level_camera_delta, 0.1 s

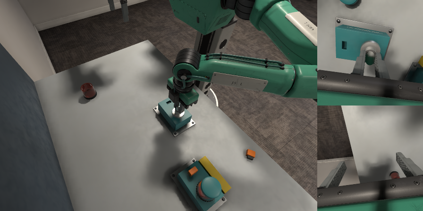R -170 360 747, 0 100 0, 60 0 -80, 110. L 81 523 361, 0 100 0, 55 0 -83, 20. Camera 621, 1 82 58, 100 -1 0

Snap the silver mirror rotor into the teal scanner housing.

R500500500500500500500 L500497500500500500480
